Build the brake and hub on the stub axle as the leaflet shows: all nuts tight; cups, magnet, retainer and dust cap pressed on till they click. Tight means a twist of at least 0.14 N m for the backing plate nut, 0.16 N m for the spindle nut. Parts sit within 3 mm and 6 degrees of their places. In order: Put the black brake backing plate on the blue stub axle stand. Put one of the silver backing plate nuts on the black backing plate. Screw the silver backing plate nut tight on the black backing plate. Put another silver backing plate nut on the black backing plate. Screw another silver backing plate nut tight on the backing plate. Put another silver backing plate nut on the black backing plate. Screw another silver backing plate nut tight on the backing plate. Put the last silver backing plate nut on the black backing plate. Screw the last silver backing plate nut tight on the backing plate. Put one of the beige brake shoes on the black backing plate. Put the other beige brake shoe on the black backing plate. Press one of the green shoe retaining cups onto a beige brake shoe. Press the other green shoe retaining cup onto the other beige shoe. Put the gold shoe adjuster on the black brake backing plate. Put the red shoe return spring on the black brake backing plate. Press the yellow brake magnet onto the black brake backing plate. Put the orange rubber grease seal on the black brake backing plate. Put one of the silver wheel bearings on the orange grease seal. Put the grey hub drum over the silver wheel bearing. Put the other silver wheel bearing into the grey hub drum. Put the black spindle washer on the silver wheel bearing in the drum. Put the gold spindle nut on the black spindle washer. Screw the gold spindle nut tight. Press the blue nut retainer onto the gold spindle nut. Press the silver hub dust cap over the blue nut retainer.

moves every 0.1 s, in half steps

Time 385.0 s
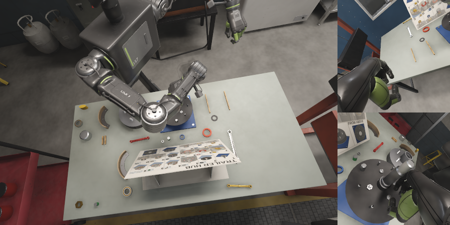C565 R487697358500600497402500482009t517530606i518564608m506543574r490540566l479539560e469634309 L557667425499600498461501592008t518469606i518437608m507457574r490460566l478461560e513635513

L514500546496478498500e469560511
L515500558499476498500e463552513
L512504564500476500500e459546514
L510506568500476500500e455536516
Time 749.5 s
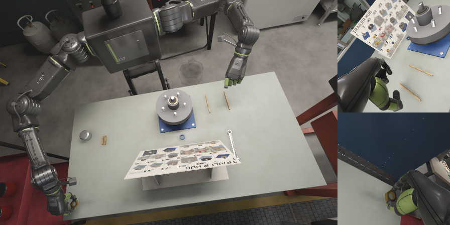C565 R365703237500600498500498400013t515528624i515567625m506545563r490543556l478542551e333636330 L550681372500600500539500592027t516482607i516424608m507457574r490460566l479461560e551642467

R578456574500450500500t502525491 L499500504
R585462584500440500500i503476491l501500499
R589464585500438500500
R591466586500438500500
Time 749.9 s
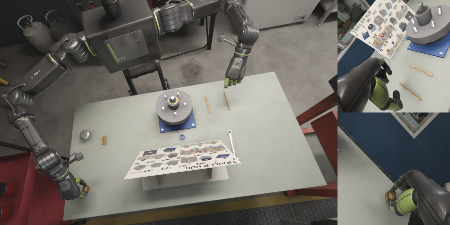C565 R382695254500600497539497408012t515528624i516567625m506545563r490543556l478542551e325632336 L549681372500600500539500592027t516482607i516424608m507457574r490460566l479461560e551642467

R591466586501438498500
R589468585502438499500e498488501
R589468585502438501500e507484492
R591466586500438500500
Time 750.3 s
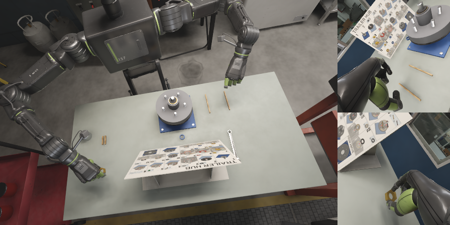C565 R401689273501600498576498435012t515528624i516567625m506545563r490543556l478542551e324630337 L550681372500600500539500592027t516482607i516424608m507457574r490460566l479461560e551641467

R591466586500438500500t504525491
R589466585501438498500
R589468585502438499500
R592468584502438501500
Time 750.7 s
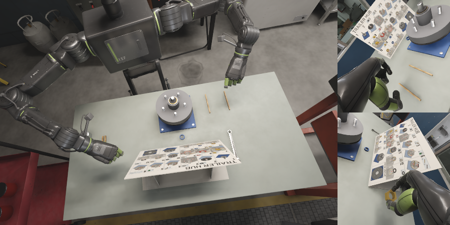C565 R420682291502600499597498475012t516528624i516567625m506545563r490543556l478542551e329630332 L550681372500600500539500592027t516482607i516424608m507457574r490460566l479461560e551642467

R591466586500438500500e555492456
R589466585501440498500e563490456
R589468585501440498500
R589468585500438500500
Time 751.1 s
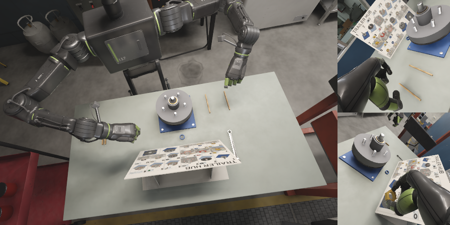C565 R439675310502600500598498521012t516528624i516567625m506545563r490543556l478542551e343628323 L550681372500600500539500592027t516482607i516424608m507457574r490460566l479461560e551642467

R587468585500438500500
R587466585500440500500e606492461
R587468587500440500500e616488468 Le500498500
R587468585501440498500e628492478
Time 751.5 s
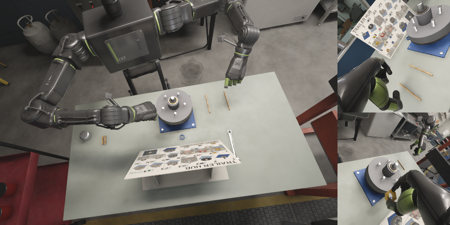C565 R459668328501600500578499563012t516528624i516567625m506545563r490543556l478542551e367626315 L550681372500600500539500592027t516482607i516424608m507457574r490460566l479461560e551641467

R587470585501442498500e635496489
R582472581500444500500e632492500 Le502496501
R572482574500450500500e624492510
R552498555501472498500 Le500506500
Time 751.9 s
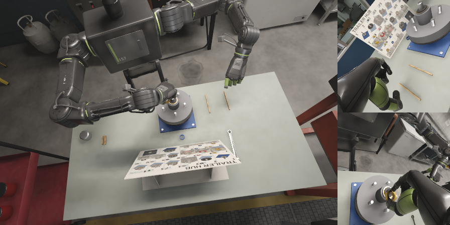C565 R476664346500600501545499589012t516528624i516567625m506545563r490543556l478542551e394625315 L550682372500600500539500592027t516482607i516424608m507457574r490460566l479461560e551640467

R535510538501492498500
R511516518
hold
R496500499
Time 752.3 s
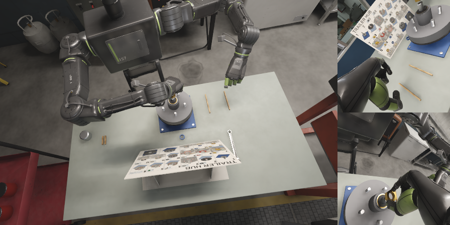C565 R481665351501600502542498591012t516528624i516567625m506545563r490543556l478542551e400627316 L550681372500600500539500592027t516482607i516424608m507457574r490460566l479461560e551642467

hold
hold
R497508497
R493516494499500502500e502502501
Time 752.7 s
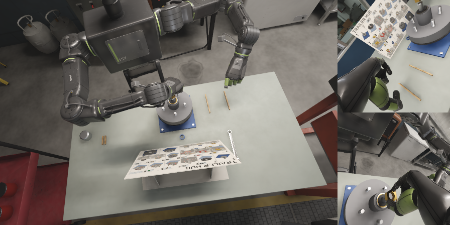C565 R481666350501600502542498591012t516528624i516567625m506545563r490543556l478542551e400627316 L550681372500600500539500592027t516482607i516424608m507457574r490460566l479461560e551642467

R493516494e502502501
R497510497e502502501
R498510501
R498508501
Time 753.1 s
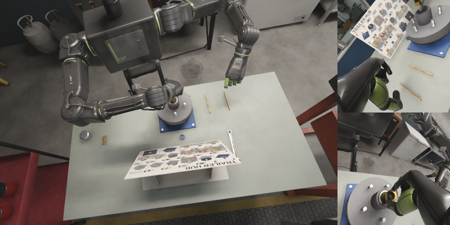C565 R481669349500600502542498591012t516528624i516567625m506545563r490543556l478542551e400628316 L550681372500600500539500592027t516482607i516424608m507457574r490460566l479461560e551641467

hold
hold
hold
R496500501
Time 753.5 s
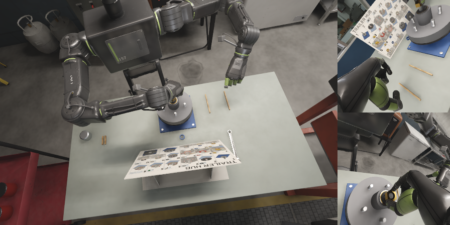C565 R481670349500600502542498591012t516529624i516567625m506545563r490543556l478542551e400629316 L550681372500600500539500592027t516482607i516424608m507457574r490460566l479461560e551641467

hold
R496506501
R496510501
R496512501
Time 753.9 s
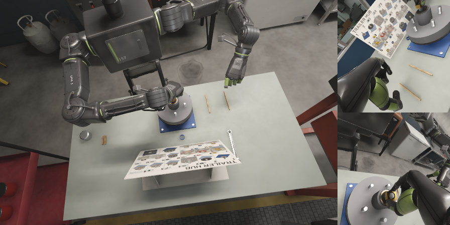C565 R481672349500600502542498591012t516529624i516567625m506545563r490543556l478542551e400629316 L550681372500600500539500592027t516482607i516424608m507457574r490460566l479461560e551641467

R496512501
R496508501
Rt503523492
hold
hold
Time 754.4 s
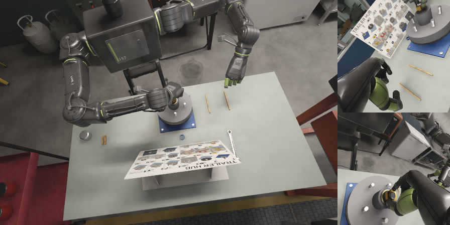C565 R481673349500600502542498591012t515529624i515567625m506545563r490543556l478542551e400630316 L550681372500600500539500592027t516482607i516424608m507457574r490460566l479461560e551641467

R496502501500518500500
R496500499500542500500
R496500499500568500500e450468491
R496500499500586500500e445440494
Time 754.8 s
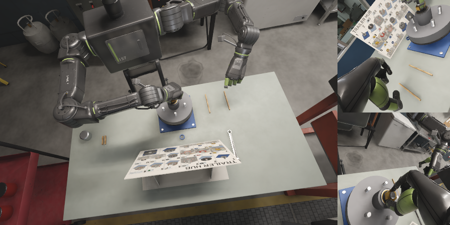C565 R481673349500600501572499569012t516529624i516567625m506545563r490543556l478542551e393627315 L550681372500600500539500592027t516482607i516424608m507457574r490460566l479461560e551641467

R496498501502584499500e460424500
R496498501502572499500
R498498501502566501500
R495498503502568501500e502466507
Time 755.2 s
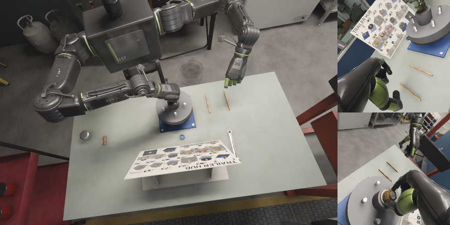C565 R481673349501600501598499521012t516529624i516567625m506545563r490543556l478542551e387612315 L550681372500600500539500592027t516482607i516424608m507457574r490460566l479461560e551641467

R495498503500568500500e507514498
R496498501501570498500e513556491
R496500501502580501500e539552497 L496496501
R496500501502594501500
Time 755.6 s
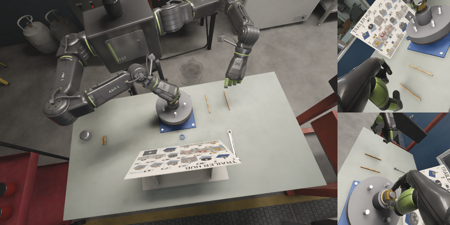C565 R481674349502600501594499465012t516529624i516567625m506545563r490543556l478542551e390619315 L550681372500600500539500592027t516482607i516424608m507457574r490460566l479461560e551641467

R496500501502602501500
R496500501501600502500t502520494i502478493
R496498501499568502500t501509498i501491498
R496496501499530502500t499500500i501501500
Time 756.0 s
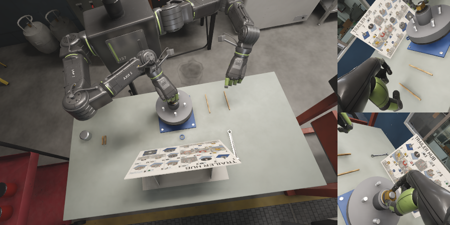C565 R481673349502600499559498419013t517527624i515567625m506545563r490543556l478542551e406619318 L550681372500600500539500592027t516482607i516424608m507457574r490460566l479461560e551641467

Rt499498500i501503500
Rt499496500i500505500
Rt499492500i500507500m500499504r500499504l500499503
Ri499504500m500498507
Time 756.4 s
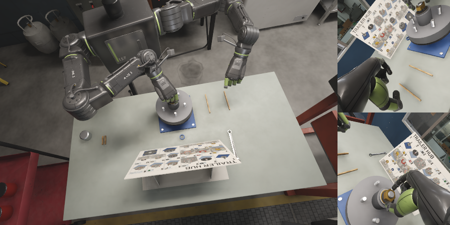C565 R480673349501600499558499418022t516521624i516574625m506544565r490542558l478541552e407619319 L549681372500600500539500592027t516482607i516424608m507457574r490460566l479461560e551641466

Rt499496500i499501500m500498507r500498507l501498506
Rm500500506l500499503
Rm500501504r500501503
R495498503m500501503r500500502l500500502
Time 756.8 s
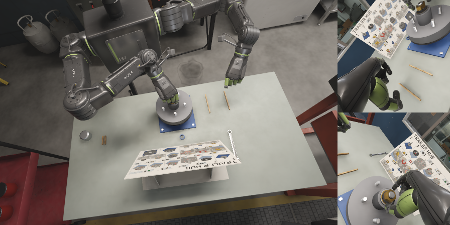C565 R481673349501600499558499418024t515519624i515574625m506543573r490541563l478540556e407619319 L550681372500600500539500592027t516482607i516424608m507457574r490460566l479461560e551641467

Rr500500502
Rm500500501r500499502
Rl501500502
hold
R498498501500484500500
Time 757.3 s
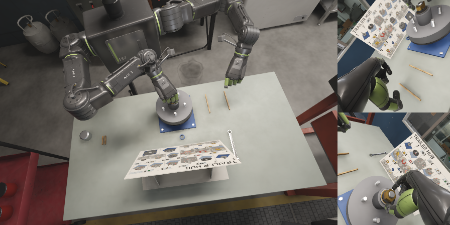C565 R481673349501600499559499419024t515519624i515574625m506543574r490540566l479539559e407619319 L550681372500600500539500592027t516482607i516424608m507457574r490460566l479461560e551641467

R499500502499442502500e452498486
R500502500499408502500
R498500499498400499500
R498498501499402498500e435498489
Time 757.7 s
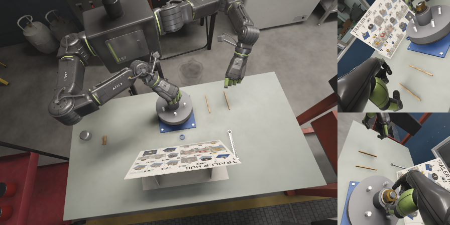C565 R481674349499600500595501470024t515519624i515574625m506543574r490540566l479539559e394620315 L549681372500600500539500592027t516482607i516424608m507457574r490460566l479461560e551641467

R498496501499410498500 Le500502500
R500496500499418498500
R499498502499422498500
R498496499499424498500
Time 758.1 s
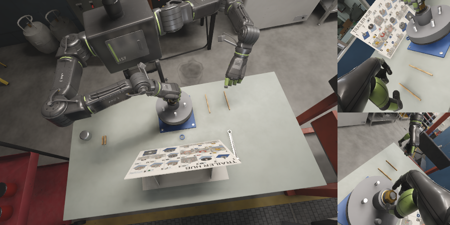C565 R481674350500600500595500531024t515519624i515574625m506543574r490540566l479539559e388621314 L550681372500600500539500592027t516482607i516424608m507457574r490460566l479461560e551642467

R496500499498426499500e519562499
R496500499498420499500
R496500501498408499500
R498500501498408499500t500505500i500495500
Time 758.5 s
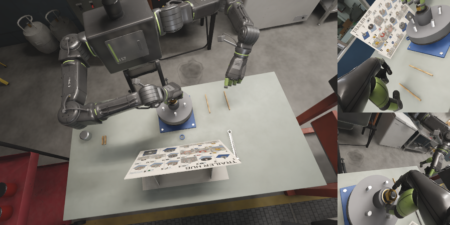C565 R481674349500600500558500581024t515519624i515574625m506543574r490540566l479539559e394632315 L550681372500600500539500592027t516482607i516424608m507457574r490460566l479461560e551642467

R499500504500440500500
R499498504500486500500t500505500i500495500
R496498501500542500500t500504500i500496500
R494496498500584500500t500507499i501492499e443464487
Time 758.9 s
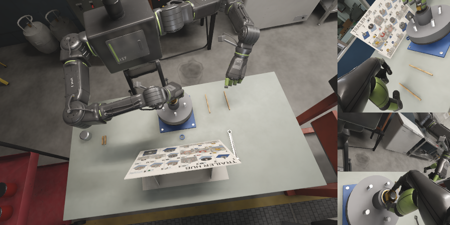C565 R481674350500600500562500578016t515525624i515569626m506543574r490540566l479539559e397634316 L550681372500600500539500592027t516482607i516424608m507457574r490460566l479461560e551642467

R496496501500592500500t500502500i500499500
R498496501501586498500t501512497i502486496m500500499r500500499l500500499e462440495
R499494502502580499500t503522493i504474491m500500497r500500497l500500497 Le498494499
R499496502502578499500t503524492i504473490e490472499
